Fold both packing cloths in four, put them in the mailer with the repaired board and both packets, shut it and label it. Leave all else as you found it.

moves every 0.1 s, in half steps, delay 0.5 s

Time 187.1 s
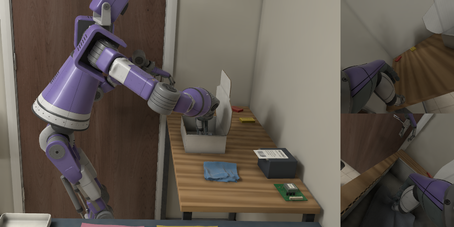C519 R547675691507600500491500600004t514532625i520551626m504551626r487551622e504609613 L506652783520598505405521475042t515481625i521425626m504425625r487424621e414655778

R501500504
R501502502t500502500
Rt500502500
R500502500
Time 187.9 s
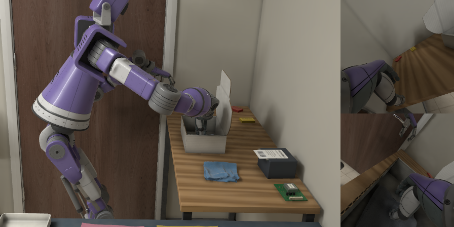C519 R547676693507600500491500600045t515516624i521576626m504576625r487577621e504609614 L506652783520598505405521475042t515481625i521425626m504425625r487424621e414655778

R501484502 L499500504
R501466502502502499500 L498498509
R500450500 L497496513
R498440494t500499500 L498496515500498500500
R498434486500502500500 L498494515500496500500
R496436478500504500500 L498494515500494500500
R492442471501504502500 L498496515500494500500
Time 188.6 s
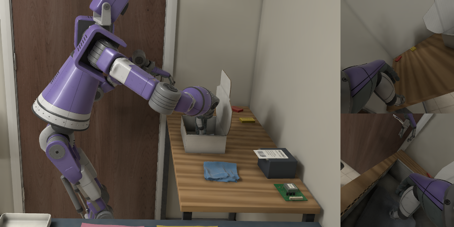C519 R547674693507600500491500600043t515518624i521576626m504576625r487577621e504609614 L506652783520598505405521475042t515481625i521425626m504425625r487424621e414655779

R488446464501508502500 L496498518500494500500
R486456456501514504500 L496496518500494500500
R485462452501518504500 L494496516500494500500
R487466450501518504500 L495496512500494500500
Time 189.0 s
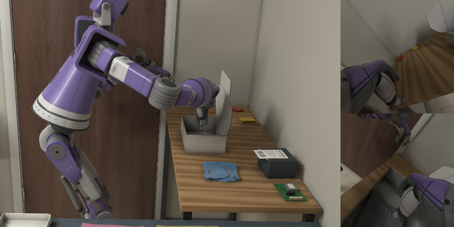C519 R546661691507600501493500600044t515518624i521576626m504576625r487577621e504604610 L506651786520598506406521474042t515481625i521425626m504425625r487424621e414654780

R486472448501516504500 L496496509
R485478442499516504500 L499496511500496500500
R484484440500514506500 L499496511
R484486438502514506500 L498498509500496500500
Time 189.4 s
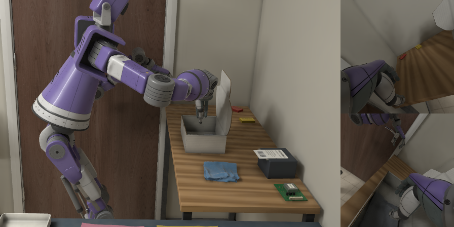C519 R544650683506600501501499600044t515517624i521576626m504576625r487577621e499599603 L505650790520598506407521469042t515481625i521425626m504425625r487424621e414654781

R487490443501512504500 L500498506
R488494447499512502500 L500498506500498500500
R491498457499510502500 L500500506500498500500
R492500469 L499500504
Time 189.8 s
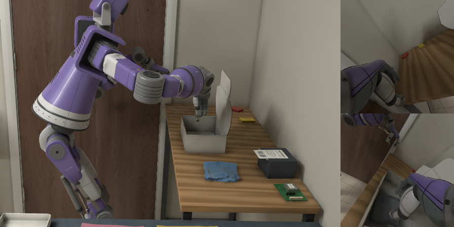C519 R540644671503600500513499599044t515517624i521576626m504576625r487577621e491594594 L504649792519598507408520466042t515481625i521425626m504425625r487424621e414653781

R495500481501502502500
hold
hold
hold
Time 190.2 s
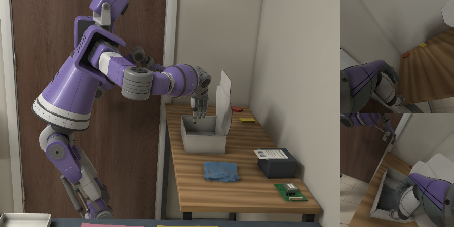C519 R537642659501600501522499597044t515517624i521576626m504576625r487577621e481589587 L504649794519598507409520465042t515481625i521425626m504425625r487424621e414653781

B502498498
B506493490
B512485480
B518478470
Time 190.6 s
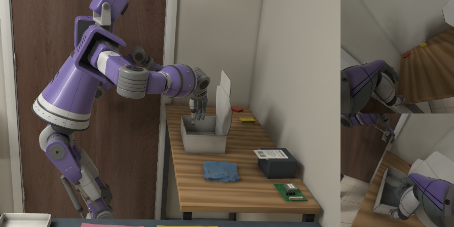C519 R536642656500600501524499597044t515517624i521576626m504576625r487577621e477587585 L504649794519598507409520464042t515481625i521425626m504425625r487424621e414653782

B523472463
B525467458
B526466456
B526467457
B524470460
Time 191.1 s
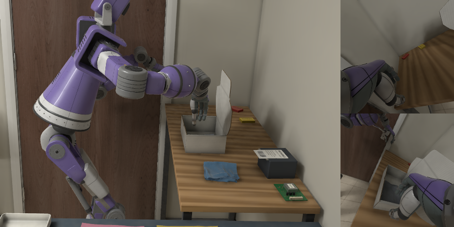C519 R537642651500600501527499596044t515517624i521576626m504576625r487577621e477587581 L509649790520598506408521467042t515481625i521425626m504425625r487424621e419653779

B520475467
B514482476
B508489485
hold
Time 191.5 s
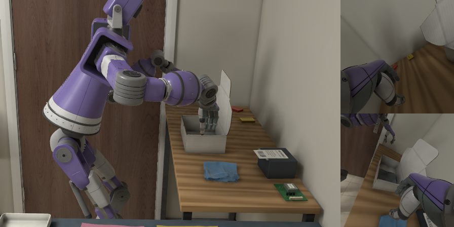C519 R545642627500600501538499593044t515517624i521576626m504576625r487577621e476587565 L533649768520598504405520478042t515481625i521425626m504425625r487424621e442653769

hold
hold
hold
hold
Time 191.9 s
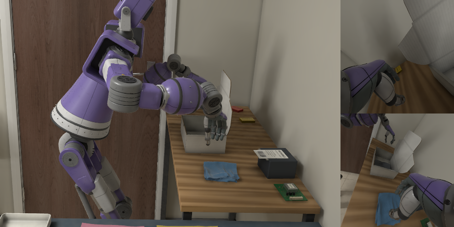C519 R548643605500600501547499588044t515517624i521576626m504576625r487577621e473587551 L551649747520598502403520488042t515481625i521425626m504425625r487424621e460653757

R511502493500506500500t500498500i500501500m500501500r500502500
R524502488502514499500t500493500i500507500m500507500r500507500
R540502479501524498500
R555504473501530498500
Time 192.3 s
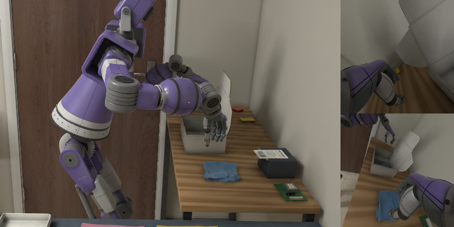C519 R547642604500600501548499588044t515517624i521576626m504576625r487577621e473587550 L552649746520598502403520489042t515481625i521425626m504425625r487424621e462653756

R562506469501532498500
R564506469503534495500
R562510475503534495500
R563514479501534496500
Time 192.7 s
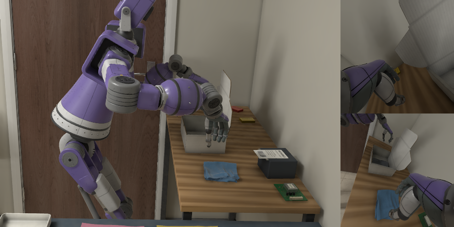C519 R550642602500600501552499585048t515515624i521578626m504579625r487579621e473588550 L552649745520598502403520489042t515481625i521425626m504425625r487424621e462653756

R564516483501534498500
R566514485501534498500
R569510488501530498500
R570508492499528498500
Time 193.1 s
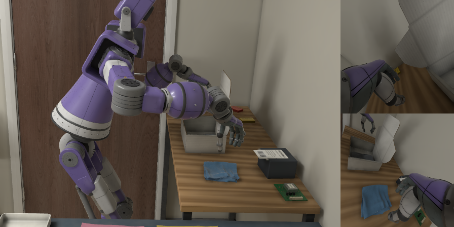C519 R562644596503600503570496571057t515511624i521583626m504583625r487584621e478590551 L552649745520598502403520489042t515481625i521425626m504425625r487424621e462653756

R569508494498524499500e550510526
R569512494498520499500e553508529
R569516494500520500500
R567522497498520501500
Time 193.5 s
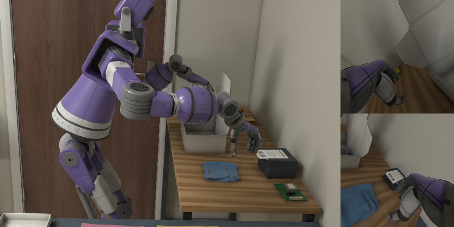C519 R576647592505600504586494551057t515511624i521583626m504583625r487584621e485593554 L552649745520598502403520489042t515481625i521425626m504425625r487424621e462653756

R568526499498522501500
R566530501498522501500
R563542502498518501500
R556550502499512502500
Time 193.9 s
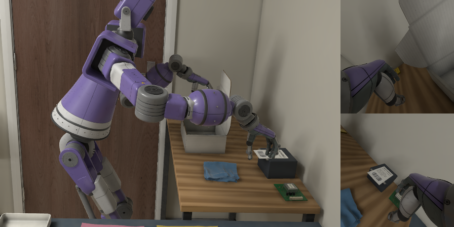C519 R591648591506600503593494535057t515511624i521583626m504583625r487584621e496596559 L552649745520598502403521489042t515481625i521425626m504425625r487424621e462653756

R544554501497508503500
R534548503497506503500
R520540505498504501500
R512526505498504501500
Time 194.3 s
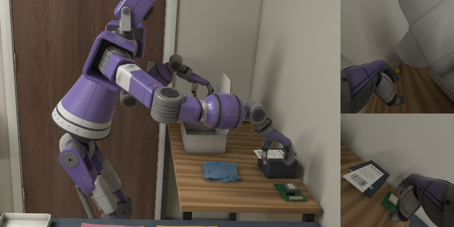C519 R605654590505600502598495520057t515511624i521583626m504583625r487584621e508600569 L552649745520598502403520489042t515481625i521425626m504425625r487424621e462653756

R507514502
hold
hold
hold
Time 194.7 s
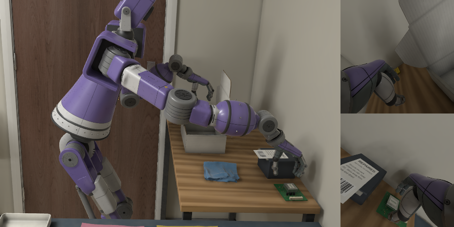C519 R615664590502600501599498513058t515511624i521583626m504583625r487584621e518605581 L552649745520598502403520489042t515481625i521425626m504425625r487424621e462653756

R499502498
R503504495
R505508495
R505508497
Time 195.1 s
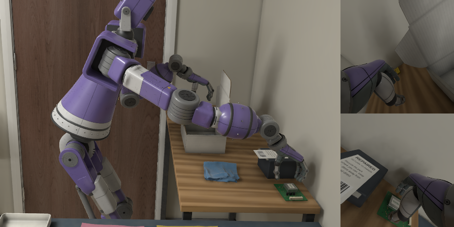C519 R617668591502600500599498511058t515511624i521583626m504583625r487584621e520606585 L552649745520598502403520489042t515481625i521425626m504425625r487424621e462653756

R505510497
R505510497
R503512497
R502512499
R500512500500498500500
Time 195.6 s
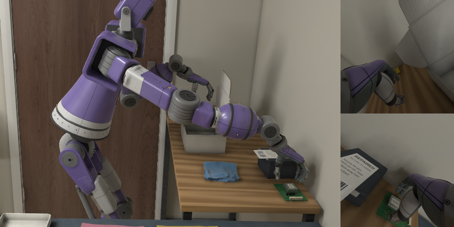C519 R617669590502600500599498511058t515511624i521583626m504583625r487584621e521606586 L552649745520598502403520489042t515481625i521425626m504425625r487424621e462653756

R500510500
R500512500
R500512500
R500510500
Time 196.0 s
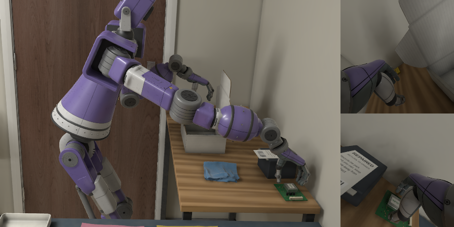C519 R618671590502600500599498511058t515511624i521583626m504583625r487584621e522607589 L552649745520598502403520489042t515481625i521425626m504425625r487424621e462653756

R500508500
R500506500
hold
R500500500
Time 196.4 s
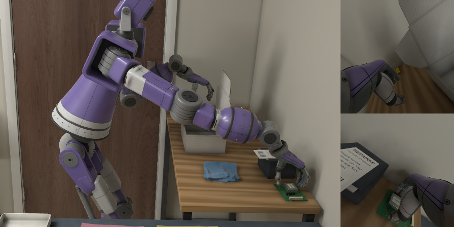C519 R618673590502600500599498512058t515511624i521583626m504583625r487584621e523608591 L552649745520598502403520489042t515481625i521425626m504425625r487424621e462653756

hold
Rt500502500m500499500r500499500
Rt500506500i500495500m500495500r500495500
Rt500506500
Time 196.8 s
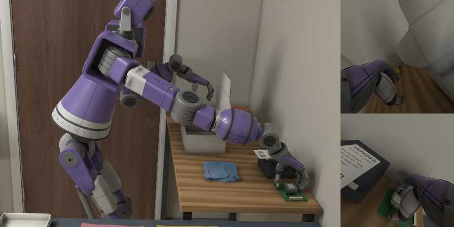C519 R618675590502600500599498512058t515511624i521583626m504583625r487584621e523609592 L552649745520598502403520489042t515481625i521425626m504425625r487424621e462653756

Rt500505500i500495500m500495500r500495500
Rt500504500i500495500m500495500r500495500
Rt500504500i500494500m500495500r500495500
Ri500494500m500495500r500495500
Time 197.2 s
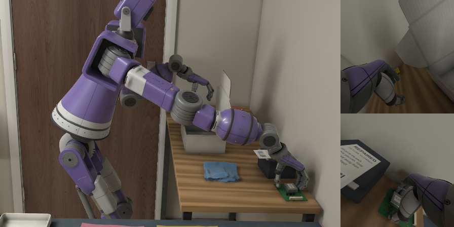C519 R618675590502600500599498512056t515512624i521583626m504583625r487583621e523609592 L552649745520598502403520489042t515481625i521425626m504425625r487424621e462653756

Rt500504500i500494500m500495500r500495500
Rt500504500i500494500m500495500r500495500
Rt500504500i500494500m500495500r500495500
Rt500499500i500499500m500494500r500495500
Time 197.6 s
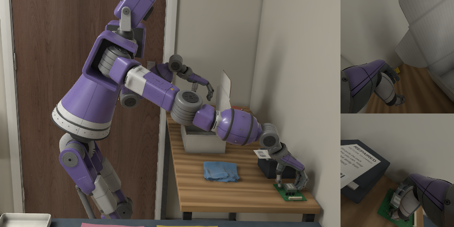C519 R618675590502600500599498512043t515518624i521576626m504576625r487576621e523609592 L552649745520598502403520489042t515481625i521425626m504425625r487424621e462653756

Rt500507499i500496499m500499499r500499500
Rt501516497i500492498m500498499r500499500
Rt501524494i500488497m500497498r501498499
Rt501523494i500488496m500495498
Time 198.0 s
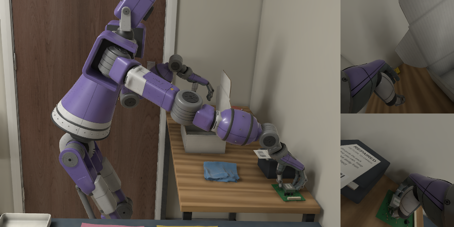C519 R618675590502600500599498512034t515521625i521569626m504570626r487570622e523609592 L552649745520598502403520489042t515481625i521425626m504425625r487424621e462653756

Rt501523494i500486496m501493498
R500492500
R498482499
R489466497502498499500i499486496
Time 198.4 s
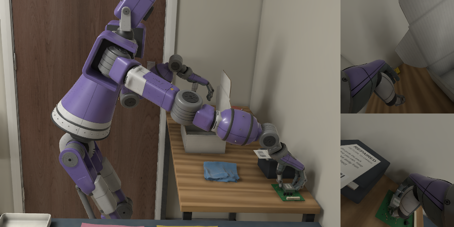C519 R618675590502600500599498512032t516522625i521568626m504569625r487569622e523609592 L552649745520598502403520489042t515481625i521425626m504425625r487424621e462653756

R476454496502494499500e470478440
R465450495500490500500
R456458499500488500500
R449466503500488500500
R441468505502488501500
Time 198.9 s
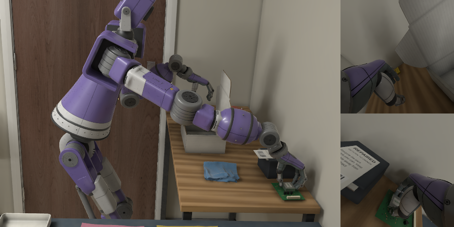C519 R618674590502600500599498512031t516522624i522568626m504568625r488569621e522608590 L552649745520598502403520489042t515481625i521425626m504425625r487424621e462653756

R437472506502488501500
R437474504502488501500
R439480506501484502500
R439484510501478502500
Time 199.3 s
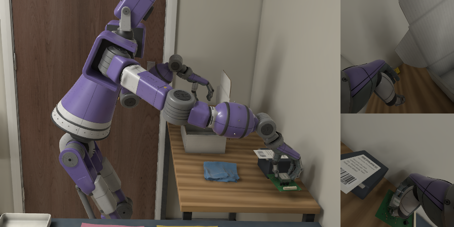C519 R611664589502600500598498518031t516522624i521568625m504568625r488569621e515604577 L552649745520598502403520489042t515481625i521425626m504425625r487424621e462653756

R440486514500474500500
R440486516502472499500
R443488519502472501500
R443486521501474502500
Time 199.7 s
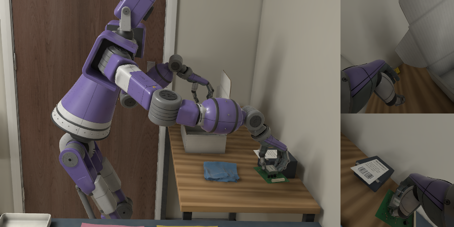C519 R599658590503600501596497526031t516522624i521568625m504568625r488569621e503601566 L552649745520598502403520489042t515481625i521425626m504425625r487424621e462653756

R445488525501474502500
R445488525500474500500
R443490527500474500500
R444492529501474502500
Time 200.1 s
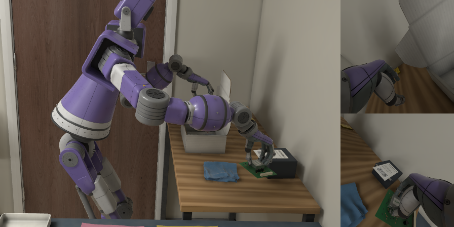C519 R586655593503600501590497543031t516522624i521568625m504568625r488568621e494599559 L552649745520598502403520489042t515481625i521425626m504425625r487424621e462653756

R447492533501472502500
R449492534500472500500
R450492538500472500500e486486493
R453490541501472502500
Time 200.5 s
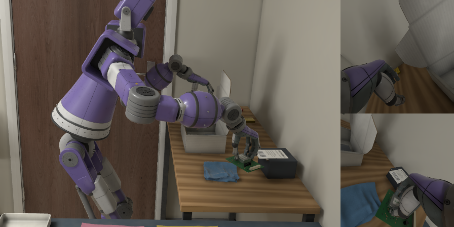C519 R574652597502600501581497559031t516522624i521568625m504568625r488568621e487596555 L552649745520598502403520489042t515481625i521425626m504425625r487424621e462653756

R458492544501472502500
R464496551502472501500
R469498556502472499500
R472500557500474500500
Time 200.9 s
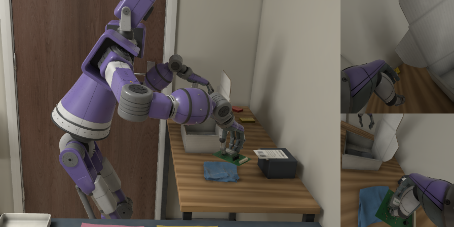C519 R562650604502600501567498574031t516522624i521568625m504568625r488568621e481594553 L552649745520598502403520489042t515481625i521425626m504425625r487424621e462653756

R474500557500478500500
R474500559501478502500
R476500558501478502500
R477500556500478500500
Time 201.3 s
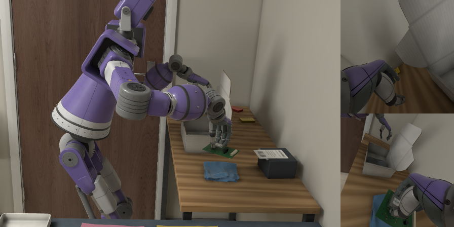C519 R553649614501600502550498586031t516522624i521567625m504568625r488568621e481593553 L552649745520598502403520489042t515481625i521425626m504425625r487424621e461653756

R478500559500478500500e536510518
R481500561500480500500
R486498564500480500500
R488498565502478499500
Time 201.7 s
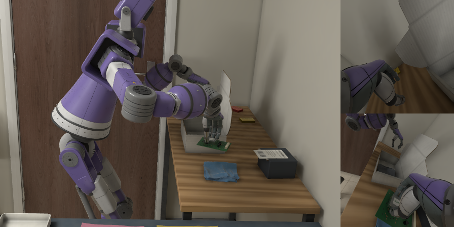C519 R547649626501600502534497594031t516522624i521567625m504568625r488568621e486596555 L552649745520598502403520489042t515481625i521425626m504425625r487424621e462653756

R492498564502480499500
R497500561500486500500
R501500560500490500500
R504500561500494500500
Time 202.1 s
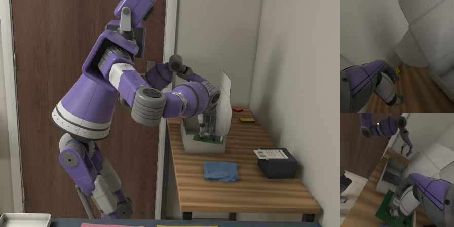C519 R543649639500600502519498598030t516522624i521567625m504568625r488568621e493599559 L552649745520598502403520489042t515481625i521425626m504425625r487424621e462653756

R504500563499494498500
R502502562499494498500e540508543
R498506563500492500500e539506546
R498506563502492499500
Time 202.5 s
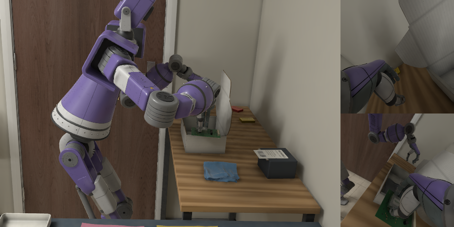C519 R542649652500600503505497600030t516522624i521567625m504568625r488568621e503603566 L552649745520598502403520489042t515481625i521425626m504425625r487424621e462653756

R501514560501494498500
R504528553
R505540542500500500500
R504550530
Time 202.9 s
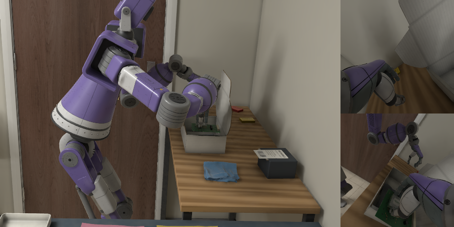C519 R542649666500600502500498600030t516522624i521567625m504568625r488568621e512606575 L552649745520598502403520489042t515481625i521425626m504425625r487424621e462653756

R501554518
R498550507
R498540501
R500530500
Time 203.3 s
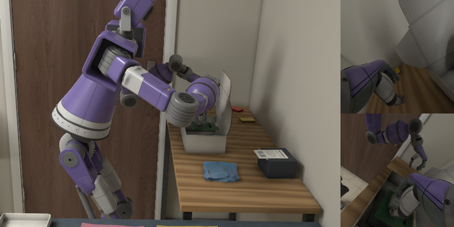C519 R543653678501600502496498600030t516522624i521567625m504568625r488568621e519609585 L552649745520598502403520489042t515481625i521425626m504425625r487424621e462653756

R500518500
hold
hold
hold
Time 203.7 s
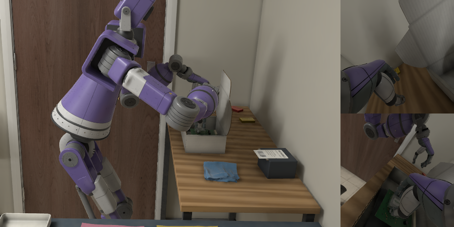C519 R543664683500600502496498600030t516522624i521567625m504568625r488568621e519615590 L552649745520598502403520489042t515481625i521425626m504425625r487424621e462653756

R500502500
R500506500
R500508500
R502508499
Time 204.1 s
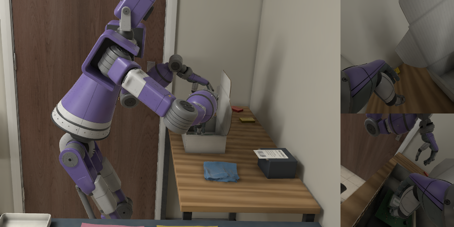C519 R543668683501600502496498600030t516522624i521567625m504568625r488568621e518617590 L552649745520598502403520489042t515481625i521425626m504425625r487424621e462653756

R502510499
R500510500
R498512501
R498512501498500501500
R500510500
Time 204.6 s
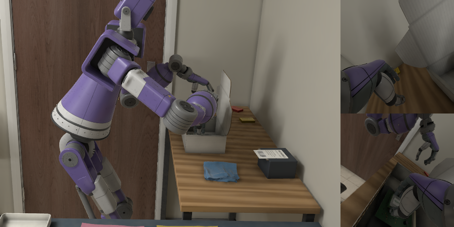C519 R543669683501600502496498600030t516522624i521567625m504568625r488568621e518617590 L552649745520598502403520489042t515481625i521425626m504425625r487424621e462653756

R499510498
R499508498
hold
R500500500
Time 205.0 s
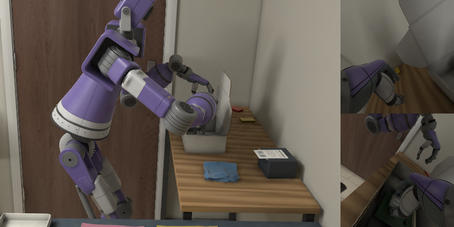C519 R543671683501600503496498600030t516522624i521567625m504568625r488568621e518618591 L552649745520598502403520489042t515481625i521425626m504425625r487424621e462653756

hold
hold
hold
hold
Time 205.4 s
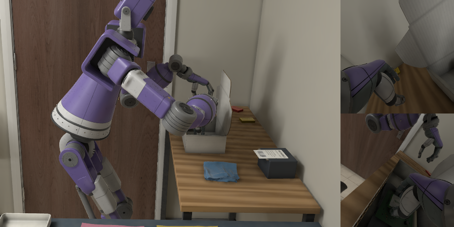C519 R543673683501600502496498600030t516522624i521567625m504568625r488568621e517619591 L552649745520598502403520489042t515481625i521425626m504425625r487424621e462653756

hold
R498500501t500520495i499489497m500495498r500498500
Rt500509498i500495499m500498499r500499500
Rt500499500i500501500m500501500r500501500
Rt500499500m500501500
Rt500499500i500502500m500502500r500502500
Rt500498500i500502500m500502500r500503500
Rt500496500i500505500m500505500r500505500
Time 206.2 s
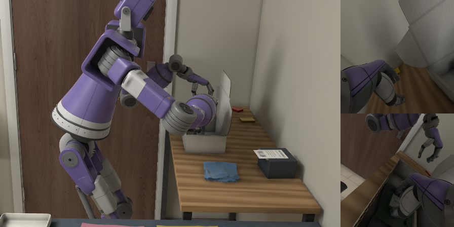C519 R543673683501600502496498600031t516522624i521568625m504568625r488568621e517619591 L552649745520598502403520489042t515481625i521425626m504425625r487424621e462653756

R501500502t499496500i500506500m500506500r500506500
Rt499498500
Rt499500500
hold
